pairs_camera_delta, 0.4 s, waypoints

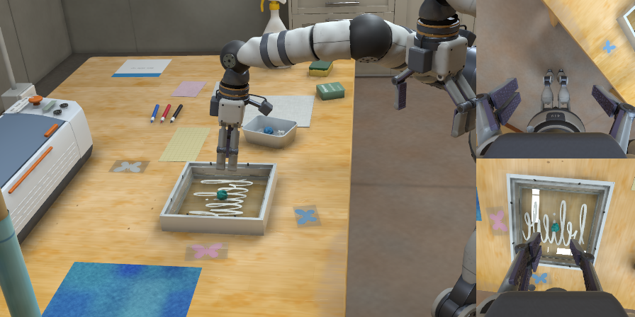R -22 -4 1361, -8 89 45, 10 -44 89, 52. L 323 -65 1028, 7 87 48, -57 -36 74, 120. Camera 773, -8 -87 -48

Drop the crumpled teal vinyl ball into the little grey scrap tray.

R: position x=-14 y=+77 z=+39 rotation rx=-0.2 ry=+2.9 rz=+3.1 | L: position x=+0 y=+0 z=+0 rotation rx=+0.0 ry=+0.0 rz=+0.0
